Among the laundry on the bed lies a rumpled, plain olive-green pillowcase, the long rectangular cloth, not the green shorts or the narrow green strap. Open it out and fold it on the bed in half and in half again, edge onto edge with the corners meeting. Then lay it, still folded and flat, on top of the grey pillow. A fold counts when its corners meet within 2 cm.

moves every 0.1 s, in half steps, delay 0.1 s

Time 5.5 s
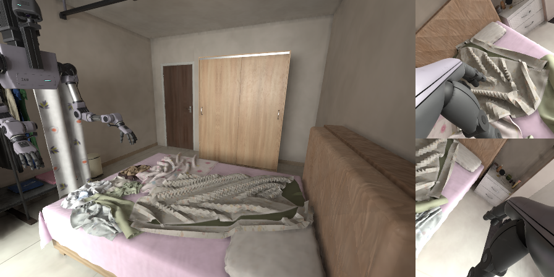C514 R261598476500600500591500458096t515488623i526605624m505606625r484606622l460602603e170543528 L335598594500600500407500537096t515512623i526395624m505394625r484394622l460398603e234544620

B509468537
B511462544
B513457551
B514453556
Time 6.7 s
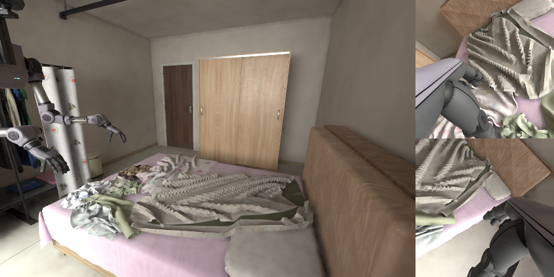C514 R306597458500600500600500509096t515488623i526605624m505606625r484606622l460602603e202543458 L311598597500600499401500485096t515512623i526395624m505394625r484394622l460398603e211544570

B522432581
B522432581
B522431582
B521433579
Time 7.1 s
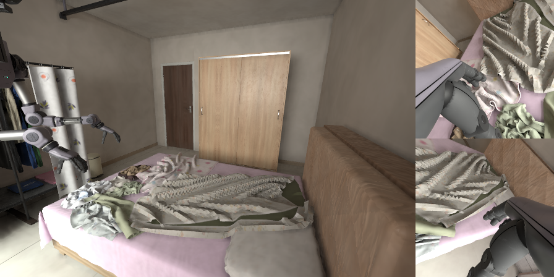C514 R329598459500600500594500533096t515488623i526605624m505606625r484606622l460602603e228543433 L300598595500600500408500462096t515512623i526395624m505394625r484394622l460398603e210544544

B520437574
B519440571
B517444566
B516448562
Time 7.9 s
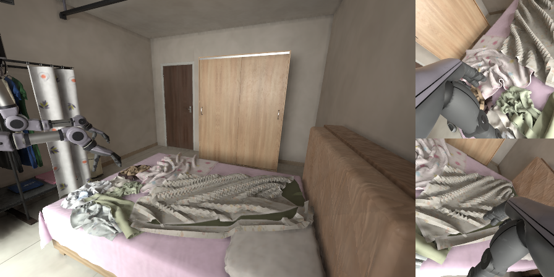C514 R365597472500600500574500568096t515488623i526605624m505606625r484606622l460602603e283543408 L285598585500600500430500428096t515512623i526395624m505394625r484394622l460398603e222544502

B507475530
B505481523
B503486516
hold
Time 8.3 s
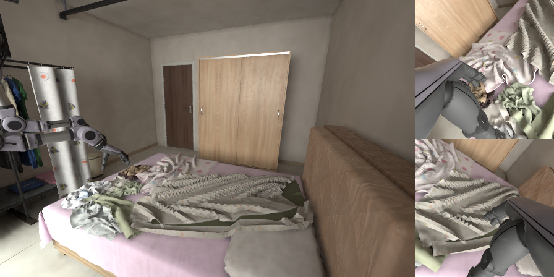C514 R372597477500600500567500574096t515488623i526605624m505606625r484606622l460602603e296543406 L282598582500600500437500422096t515512623i526395624m505394625r484394622l460398603e227544494

hold
hold
hold
hold
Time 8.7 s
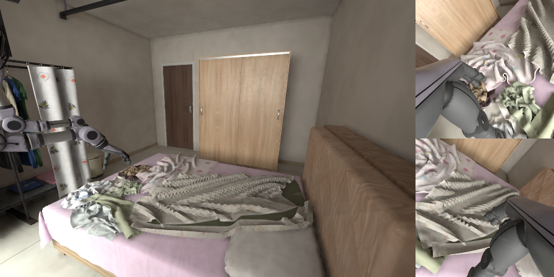C514 R373597477500600500566500575096t515488623i526605624m505606625r484606622l460602603e298543405 L282598582500600500438500421096t515512623i526395624m505394625r484394622l460398603e228544492

hold
hold
R500502500 L500502500
R500508500e500508500 L500508500e500508500
R500514500e500516500 L500514500e500516500
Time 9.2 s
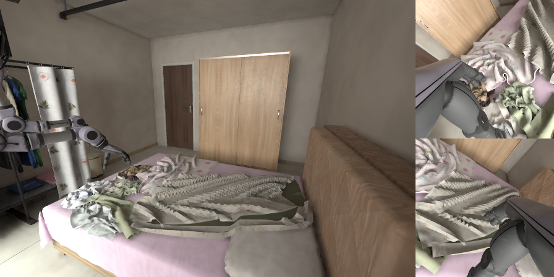C514 R373598477500600500566500575096t515488623i526605624m505606625r484606622l460602603e298543405 L282598582500600500438500421096t515512623i526395624m505394625r484394622l460398603e228544492

R500520500e500522500 L500520500e500522500
R500526500e500526500 L500526500e500526500
R500534500e500534500 L500534500e500534500
R500540500e500540500 L500540500e500540500
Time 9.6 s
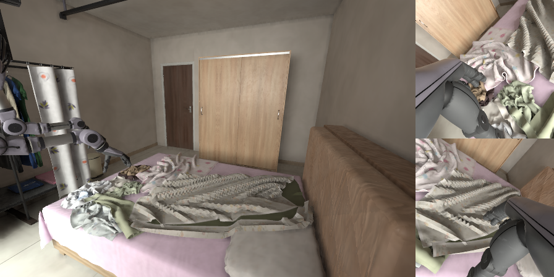C514 R373602477500600500566500575096t515488623i526605624m505606625r484606622l460602603e298547405 L282603582500600500438500421096t515512623i526395624m505394625r484394622l460398603e228548492

R500542500e500542500 L500544500e500542500
R500548500e500542500 L500550500e500542500
R500550500e502542501 L500550500e500542500
R500546500e502542501 L500546500e500542500
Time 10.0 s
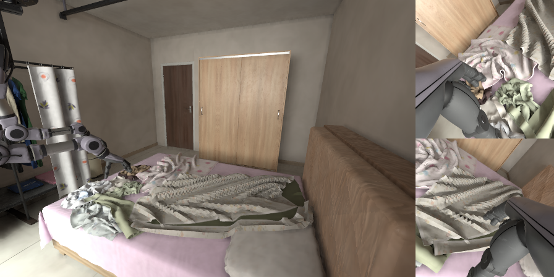C514 R373611477500600500566500575096t515488623i526605624m505606625r484606622l460602603e298556405 L282613582500600500438500421096t515512623i526395624m505394625r484394622l460398603e228557493

R500544500e500542500 L500544500e500542500
R500544500e500542500 L500542500e500542500
R500542500e500542500 L500542500e500542500
R500542500e500542500 L500542500e500542500
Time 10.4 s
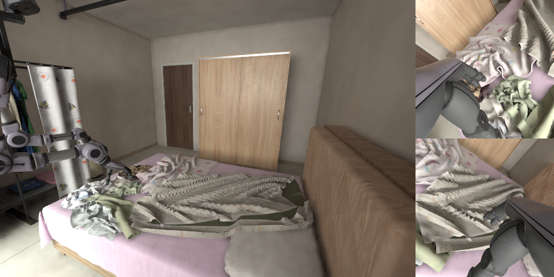C514 R373623477500600500566500575096t515488623i526605624m505606625r484606622l460602603e298568405 L282624582500600500438500421096t515512623i526395624m505394625r484394622l460398603e228568493

R500538500e500540500 L500538500e500542500
R500542500e500540500 L500540500e500542500
R500542500e500542500 L500540500e500542500
R500544500e500542500 L500544500e500542500
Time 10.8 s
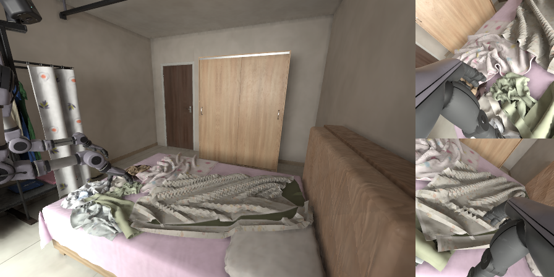C514 R373630477500600500566500575096t515488623i526605624m505606625r484606622l460602603e298574405 L282631582500600500438500421096t515512623i526395624m505394625r484394622l460398603e228575493

R500540500e500542500 L500542500e500542500
R500540500e500542500 L500540500e500542500
R500538500e500540500 L500536500e500540500
R500538500e500540500 L500538500e500540500
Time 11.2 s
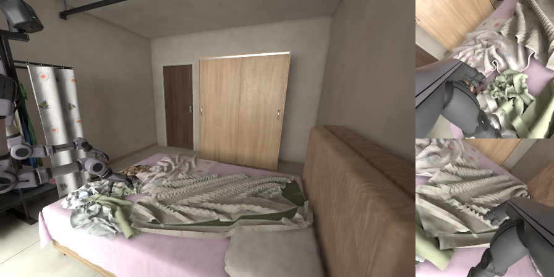C514 R373639477500600500566500575096t515488623i526605624m505606625r484606622l460602603e298583405 L282640582500600500438500421096t515512623i526395624m505394625r484394622l460398603e228584493

R500544500e500542500 L500544500e500542500
R500542500e500542500 L500544500e500542500
R500540500e500542500 L500540500e500542500
R500540500e500542500 L500538500e500542500
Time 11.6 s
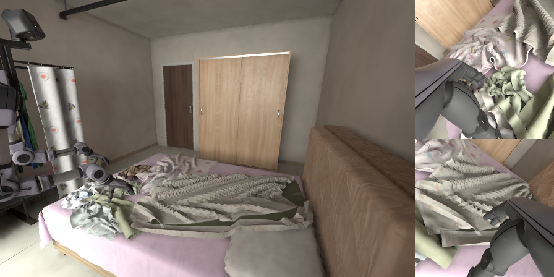C514 R373648477500600500566500575096t515488623i526605624m505606625r484606622l460602603e298592405 L282649582500600500438500421096t515512623i526395624m505394625r484394622l460398603e228593493

R500544500e500542500 L500544500e500542500
R500542500e500540500 L500542500e500542500
R500540500e500542500 L500540500e500542500
R500540500e500540500 L500540500e500540500
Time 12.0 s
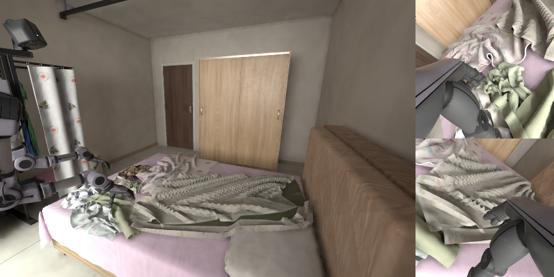C514 R373658477500600500566500575096t515488623i526605624m505606625r484606622l460602603e298601405 L282658582500600500438500421096t515512623i526395624m505394625r484394622l460398603e228602493

R500542500e500540500 L500542500e500540500
R500544500e500542500 L500544500e500542500
R500538500e500542500 L500538500e500542500
R500540500e498542499 L500540500e500542500
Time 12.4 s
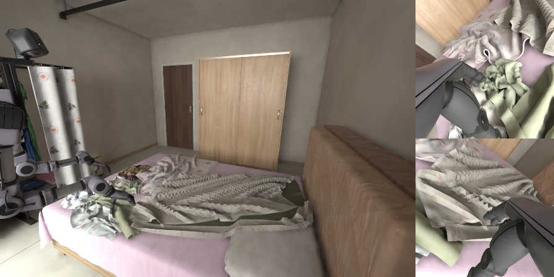C514 R373666477500600500566500575096t515488623i526605624m505606625r484606622l460602603e298610405 L282667582500600500438500421096t515512623i526395624m505394625r484394622l460398603e228611493

R500540500e500542500 L500542500e500542500
R500544500e500542500 L500544500e500542500
R500542500e500542500 L500542500e500542500
R500542500e500542500 L500542500e500542500
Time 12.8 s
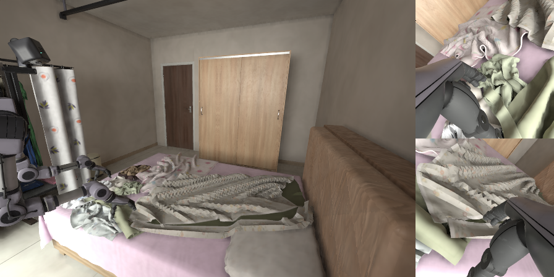C514 R373676477500600500566500575096t515488623i526605624m505606625r484606622l460602603e298622405 L282677582500600500438500421096t515512623i526395624m505394625r484394622l460398603e228622493

R500542500e500542500 L500540500e500542500
R500544500e500542500 L500542500e500542500
R500542500e500542500 L500542500e500542500
R500540500e500542500 L500542500e500542500
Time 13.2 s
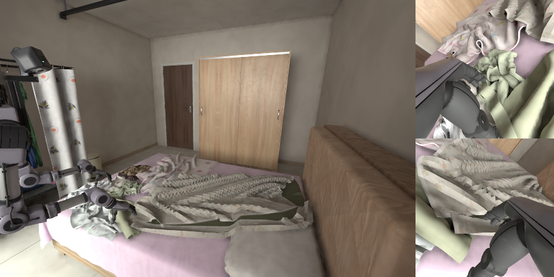C514 R373684477500600500566500575096t515488623i526605624m505606625r484606622l460602603e298628405 L282685582500600500438500421096t515512623i526395624m505394625r484394622l460398603e228629493

R500538500e498540499 L500540500e500542500
R500538500e498540499 L500538500e500542500
R500532500e498540499 L500532500e498542499
R500526500e498536499 L500524500e498536499
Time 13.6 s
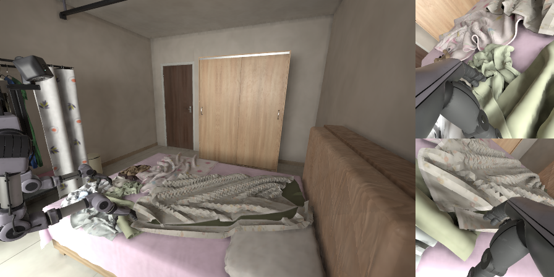C514 R373693477500600500566500575096t515488623i526605624m505606625r484606622l460602603e298637405 L282694582500600500438500421096t515512623i526395624m505394625r484394622l460398603e228638493

R500520500e498524499 L500518500e498524499
R500512500e500512500 L500512500e500512500
hold
hold
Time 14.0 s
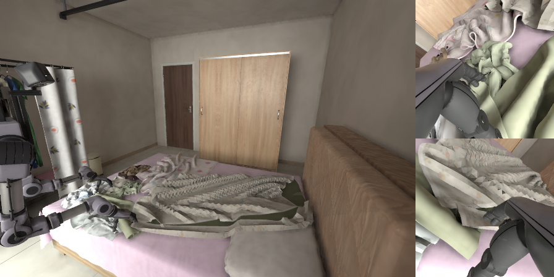C514 R373697477500600500566500575096t515488623i526605624m505606625r484606622l460602603e298643405 L282698582500600500438500421096t515512623i526395624m505394625r484394622l460398603e228644492

hold
R499506502t500503501i500497501m500497500r500497500l500498501 L499506489500498500500t500497501i500503501m500503500r500503500l500502501
R499512502t500506502m500498500r501494500l501496502 L499508479t500496501i500505501m500505500r500505500l501503502
R500514500t500501500i500499500m500499500r500499500l500499500 L498510474500498500500t500495501m500505500r500505500
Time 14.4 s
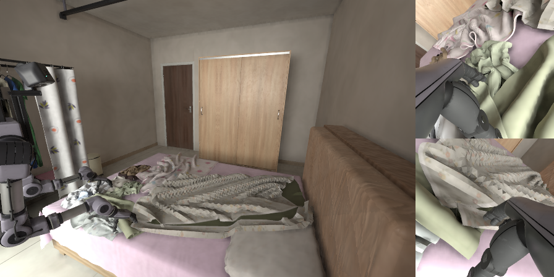C514 R373698478500600500566500575096t515489623i526605625m505606625r484605622l460601604e298643405 L282698581500600500439500421096t515511623i526395625m505394625r484395622l460399604e228644492

R500514500t500502500i500498500m500497500r500498500l500499501 L500510475500496500500t500495501i500505500m500506500r500505500l501503501
R499512502t500504500i500495500m500495500r500496500 L502510475500496500500t500494500i500505500m500507500r501507500l501504502
R499510502t500507500i499494500m500494500l500498501 L500510475500496500500t500494500i499505500m500506500l501505502
R497512501t500506500i499495500m500495500r500495500l501496502 L500510475t500492500i499507500m500507500r501507500l501505502
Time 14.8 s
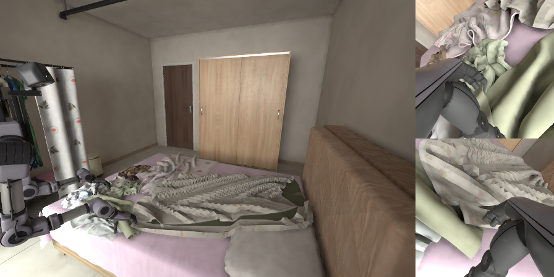C514 R373701478500600500566500575092t515493624i525600625m505601625r484601622l461599605e298643406 L282700576500600500441500419086t515504625i525403626m505403625r485402622l462405607e228644486

R497514501t500505500i499495500m500495500r500495500l501494503 L499510477500498500500t500491500i499509500m500506500r501506500l501505502
R497512501t500505500i499494500m500495500r500495500l501494503 L499510477500496500500t500490500i499510500m500508500r501508500l501507502
R499510502t500506500i499495500m500495500r500495500l501493503 L500510475500496500500t500489500i499510500m500509500r501509500l502508501
R499512502t500506500i499495500m500495500r500495500l501497501 L501512473500496500500t500490500i499510500m500510500r501510500l502509500
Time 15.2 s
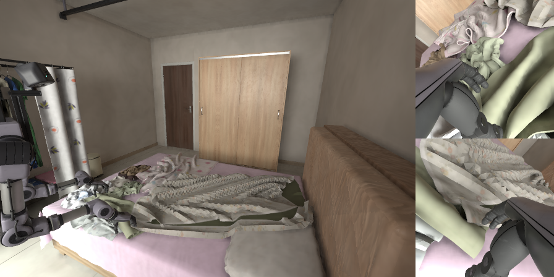C514 R373703478500600500566500575078t515501624i525592625m505595625r485594622l462593608e298643406 L282702570500600500443500418066t515493625i524414626m505411625r485411622l463412609e228645481

R499514502500498500500t500506500i499495500m500494500r500495500l501496501 L500514475t500491500i500504500m500510500r501510500l502509500
R499514502t500506500i499495500m500495500r500495500l501496500 L501514477500496500500t500491500i500505500m500511500r501510500l502510500
R499516502i500495500m500495500r500495500l501497500 L501516477t500492500i499506500m500507500r500505500l501504500
R498522499m500495500r500495500l500500499 L500518481500498500500t500497500m500505500r500505500l501503500
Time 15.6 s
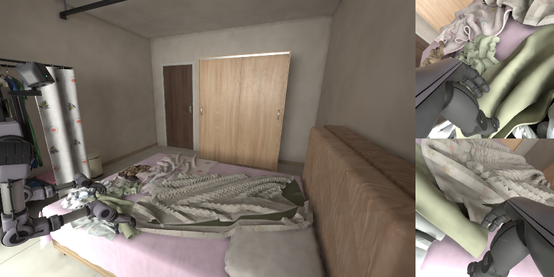C514 R372706478500600500565500576063t515508624i524586625m505588625r486588622l464584610e299643406 L282705565500600500445500417043t515482625i523422626m505424625r487424622l466424610e229644475

R498526499t500504500i500498500m500499500l500501498 L500518487t500497500i499506500m500504500r500504500l501503500
R500530500t500512500i500494500m500498500 L500520494t500494498i500504499
R500532500t500501500i500499500m500499500r500499500l499504498 L501524498t500499500i500502500m500501500r500501500l500500499
R500532500t500497500i500501500m500498500l500501499 L500526500t499500500i500501500r500501500l500501500
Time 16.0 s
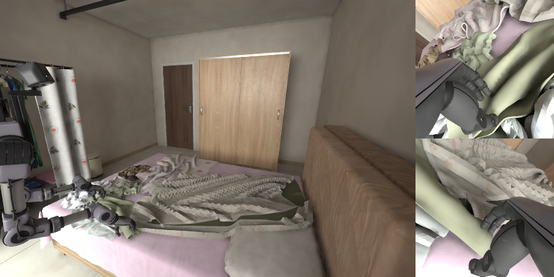C514 R372711478500600500565500576053t515515624i524581625m505584625r486583622l465582610e300643407 L282709562500600500446500416030t515476624i523430625m505431625r487429622l467429610e229644473

R500532500 L499526502
R500532500 L499526502
R500526500 L501522503
R501514498 L502512501
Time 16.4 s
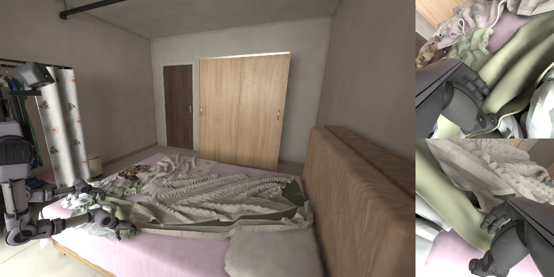C514 R372718478500600500565500576055t515512624i524582625m505583625r486583622l464583609e302644408 L282715562500600500446500416030t515475624i522431625m505430625r487430622l467429610e230644474

R499506497
L499502497
R499504497
Rt500502500i500498500m500499500r500498500l501497500 Lt500499500i500502500m500502500r500502500l500502500
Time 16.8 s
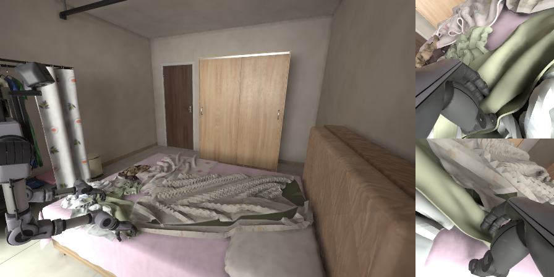C514 R372720479500600501565499576055t515512624i524582625m505582625r486583622l464583609e302644408 L282716562500600500446500416030t515475624i522431625m505430625r487430622l467430610e230644475

Rt500505500i500495500m500495500r500495500l501494500 Lt500495500i500505500m500505500r500505500l501505500
Rl501493500 Li500505500m500505500
Rt500504500i500495500r500495500l501494500 Lt500495500i499505500m500505500r500505500l501506500
Rt500504500i500495500m500496501r500495500l501494500 Lt500496500i499506500m500505500r500505500l501506500
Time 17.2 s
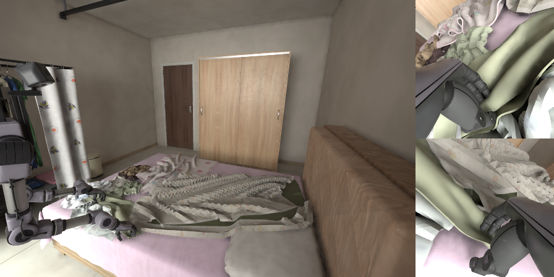C514 R373720479500600501565499576048t515516624i523578625m505579625r486579622l466577609e302644408 L282716562500600500446500416022t515472624i522435626m505435625r488434622l468434610e230644475

Ri500495500m500496501r500495500l501494500 Lt500496500i499506500m500505500r500505500l501506500
Rt499504500i500495500m500495500r500495500l501495500 Lt500496500i499506500m500505500r500505500l501506500
Rt499504500i500495500m500495500r500495500l501495500 Lt500496500i499506500m500505500r500505500l501506500
Rt500504500i500495500m500495500r500495500l501495500 Lt500496500i499506500m500505500r500505500l501506500
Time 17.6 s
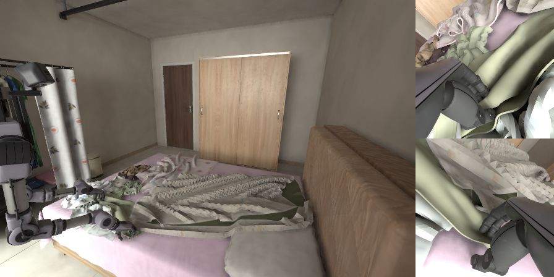C514 R373720479500600501565499576040t515520624i523573625m505576625r487573622l467570609e302644408 L282716562500600500446500416011t515467624i521442626m505441625r488441622l469441610e230644475

Rt500504500i500495500m500495500r500495500l501496500 Lt500495500i499507500m500505500r500505500l501507499
Rt500504500i499495500m500495500r500495500l501496500 L498500499t500495500i499507499m500506500r500505500l501507499
Rt500504500i499494500m500495500r500495500l501496500 Lt500494500i499507499m500506500r500506500
Rt500504500i499494500m500495500r500495500l501496500 Lt501492499m500507499r501506500
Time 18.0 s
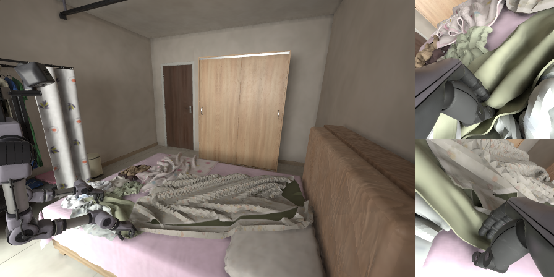C514 R373720479500600501565499576030t515525624i522567626m505571625r488566622l468564609e302644408 L282716562500600500446500416003t514465625i521448626m505446626r489447622l471449609e230644475

Rt500505500i499494500m500495500r500495500l501496500 Lt501488497i499507498m500504498
Rt500505500i499494500m500495500r500495500l501496500 Lt503474490i499514494m500508495
Rt500505500i499493499m500495500r500495500l501496500 Lt505463483i498520491m500511494
Rt500505500i499493499m500495500r500495500l501496500 Lt505461480i498522489m500513493
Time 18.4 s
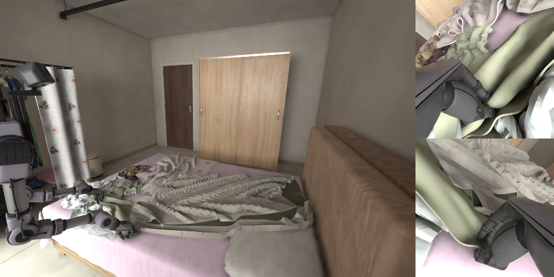C514 R373720479500600501565499576018t515530624i522561626m505566625r488560622l469559609e302644408 L282716562500600500446500416001t514464626i521449626m505448627r489452622l472452609e230644475

Rt500505500i499494500m500495500r500495500l501496500 Lt505462481
Rt500505500i500495500m500495500r500494500l501496500
Rt500505500i499494499m500495500r500494500l501496500
R499500497500500500500t500505500i499494499m500496500r501494500l501496500
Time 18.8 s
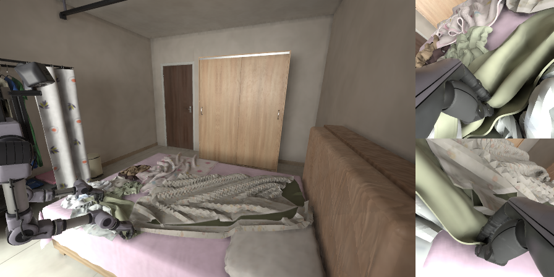C514 R373720479500600501565499576006t515536624i521554626m505560625r489553622l471554609e302644408 L282716562500600500446500416000t514462625i521448626m505447627r489453622l472452609e230644475

Rt500506500i499494499m500495501l501496500
Rt500508499m500495500
Rt500504499i500497499m500494500
Ri500497499m500493499
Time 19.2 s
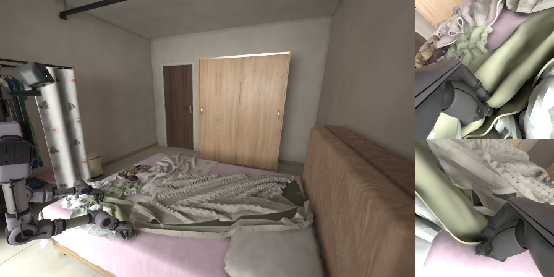C514 R373719479501600501565499576002t515537626i521551626m505556626r489547622l472549609e302644408 L282716562500600500446500416000t513462625i521448626m505446627r489453622l472452609e230644475

Rm500494499
Rt501507498
Rt502518495i499492497m500497498
Rt503530488i499485494m500494496
Rt505540480i498479490m500491494 L500500500
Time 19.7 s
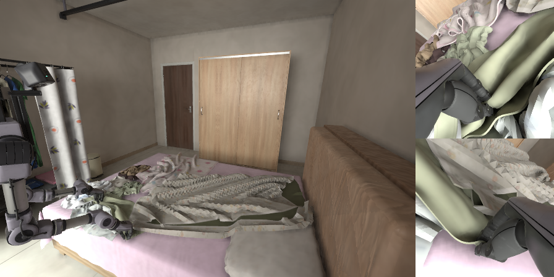C514 R373720479500600501565499576000t515536626i521551626m505551626r489547622l472548609e302644408 L282716562500600500446500416000t513462625i521448626m505446627r489453622l472452609e230644475

hold
L499498502
R501498503
Rm500490495 L500498500
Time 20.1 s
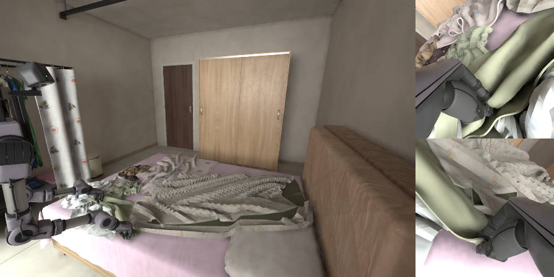C514 R373719479500600501565499576000t513539625i521552626m505552625r489547622l472548609e302644408 L282716562500600500446500416000t513462625i521448626m505446627r489453622l472452609e230644475

R500498500 L500496500
R500498500t507535482 L500496500
R498496499 L498496499
R498494499 L498494499
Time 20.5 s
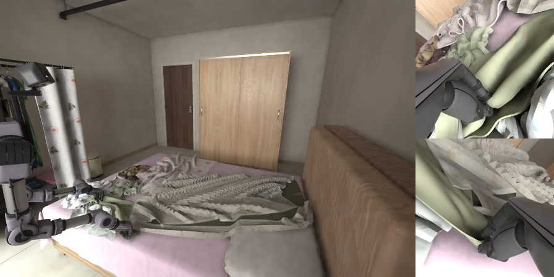C514 R373719479500600501565499576000t512541624i521550626m505552625r489547622l472548609e302644408 L282715562500600500446500416000t513462625i521448626m505446627r489453622l472452609e230644475

R500494500 L500492500
R502492501 L502492501
R502490501 L502492501
R500490500 L500490500
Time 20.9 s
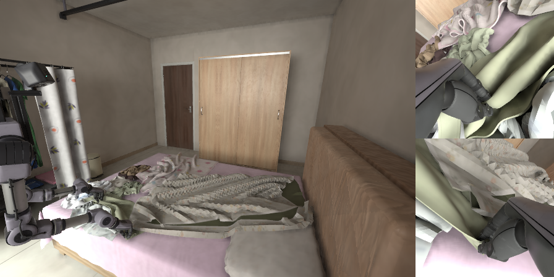C514 R373717479500600501565499576000t511541624i521550626m505552625r489547622l472548609e302644407 L282714562500600500446500416000t513462625i521448626m505446627r489453622l472452609e230644475

R498490499 L501490498
hold
L500498500
hold
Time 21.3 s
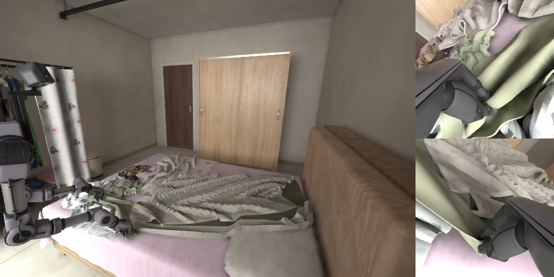C514 R373716479500600501565499576000t511541624i521550626m505552625r489547622l472548609e301644407 L282712562500600500446500416000t513462625i521448626m505446627r489453622l472452609e230644474

hold
hold
R502488494500494500500 L509488492500512500500
R504476487500490500500 L519476487500522500500
R506468483500488500500 L526466483500528500500
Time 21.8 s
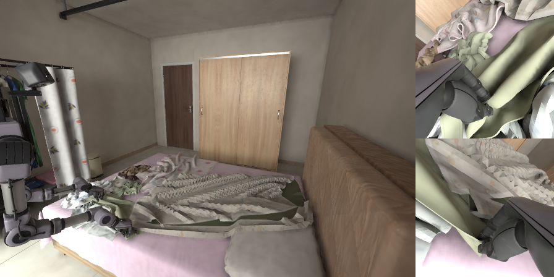C514 R373714478500600501563499578000t511541624i521550626m505552625r489547622l472548609e301644406 L283710561500600500441500419000t513462625i521448626m505446627r489453622l472452609e230644474

R508466484498486499500 L528464486498530499500
R511456491500486500500 L523454493498530499500
R515450499502488501500 L518448502501526498500
R517444506503490499500 L516446509503518497500
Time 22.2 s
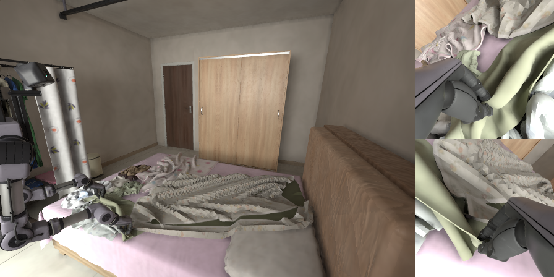C514 R375706475501600501556499583000t511541624i521550626m505552625r489547622l472548609e303644401 L288702559500600500425500434000t513462625i521448626m505447627r489453622l472452609e231644474

R517442512505492497500 L511446512504510495500
R520440517508494496500 L505446516502504492500
R521434520508494496500 L504442520504504493500
R523432520508496496500 L505442523504504493500
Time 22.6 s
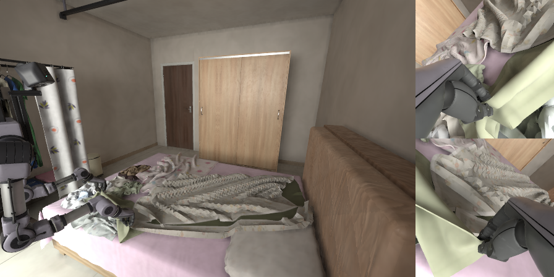C514 R379693478503600505551494586000t511541624i521550626m505552625r489547622l472548609e307644400 L290690562504600503421505439000t513462625i521448626m505447627r489453622l472452609e230644476

R527430521508496496500 L506438525504504493500
R526430523506494496500 L506436525504504493500
R523430525506494496500 L505434525504504493500
R523426526508494496500 L506432525504504493500
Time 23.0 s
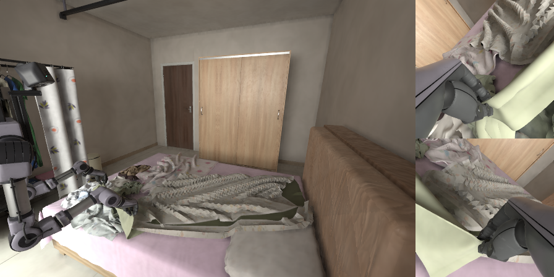C514 R385676484506599510547488588000t511541624i521550626m505552625r489547622l472548609e314644402 L292674568510599507419512442000t513462625i521448626m505447627r489453622l472452609e228644483

R522424528509496497500 L508430526505504491500
R524422529512498496500 L510426527508502490500
R526422530513500494500 L512420527508500488500
R525420532513500494500 L512420527508500488500
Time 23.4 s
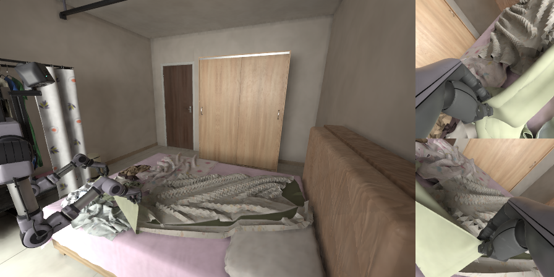C514 R389661489509598518544480587000t511541624i521550625m505552625r489547622l472548609e320644405 L294661573516598511419520444000t513462625i521448626m505447627r489453622l472452609e228644488

R526414536515500492500 L516416528508500488500
R525414540515500492500 L520416530509500486500
R527414540515500492500 L520416530509500486500
R526412542515500492500 L520414528509500486500
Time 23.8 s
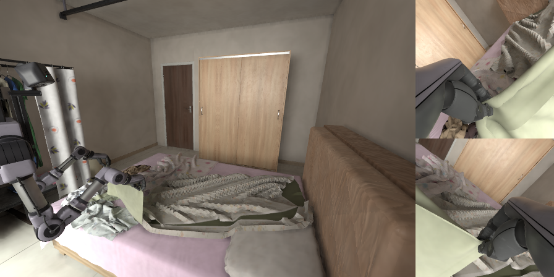C514 R395643498515595528543469585000t511541624i521550625m505552626r489547622l472548609e328643412 L298642579526595518422531446000t513462625i521448626m505446627r489453622l472452609e230643497

R528412543515500492500 L520412528509500486500
R529416541515500494500 L518416527509500486500
R526422536513500494500 L517426525509500486500
R520434528511500493500 L515436520508500490500
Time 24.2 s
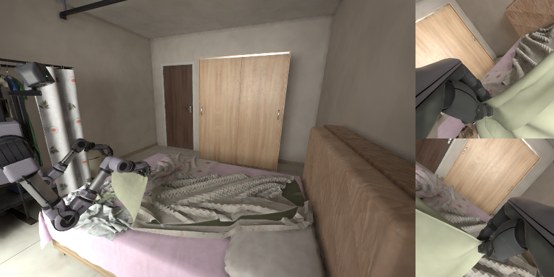C514 R401624507519591538541458581000t511541624i521550625m505552626r489547622l472548609e337640423 L303624586535591524426542448000t513462625i521448626m505446628r489453622l472452609e233640507

R515450520510500495500 L510448516505500491500
R510474509 L503472509504500495500
R503492503 L499492502
hold
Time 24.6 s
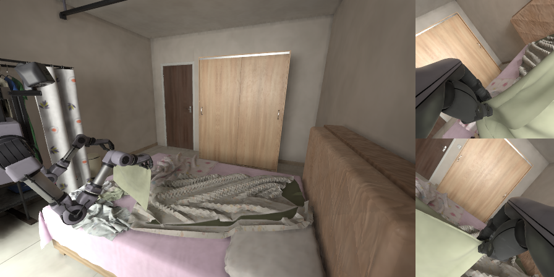C514 R404615511522588543540452578000t511541624i521550625m505553626r489547622l472548609e342637429 L304615589539588527428548450000t512462625i521448626m505446628r489453622l472452609e235637513

hold
R500500500
hold
hold
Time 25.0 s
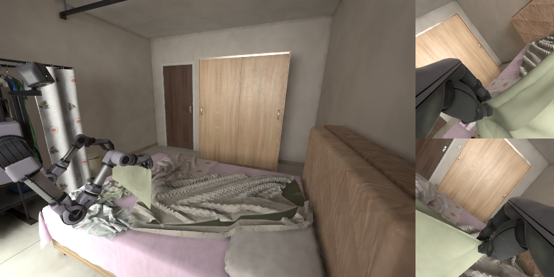C514 R404615511522588543540452578000t511541624i521550625m505553626r489547622l472548609e342637429 L304615589539588527428548450000t512461625i521449626m505446627r489453622l472452609e235637513

hold
hold
hold
hold
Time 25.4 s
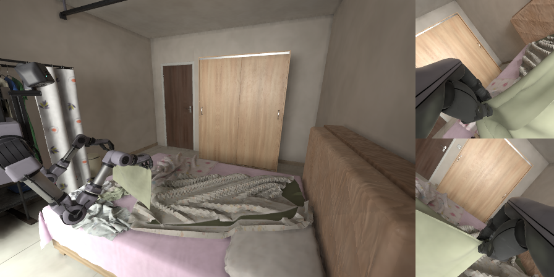C514 R404615511522588543540452578000t511541624i521550625m505553626r489547622l472548609e342638429 L304615588539588527428548450000t512461625i521449626m505446627r489453622l472452609e235637513

hold
hold
hold
hold
